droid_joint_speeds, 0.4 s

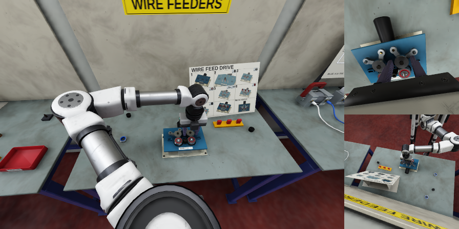R joints -46 100 91 127 83 83 -82, 606 -117 88, 0 0 -100, 2 -100 0, 46. Torso joints 607. Base. Head -4 47. Camera 250 -5 599, 68 -5 -73, -7 -100 0

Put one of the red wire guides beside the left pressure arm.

[-0.01, 0.03, -0.05, 0.00, -0.05, 0.03, 0.01, 0.60, 0.000, 0.000, 0.000, 0.000, 0.00, 0.00]
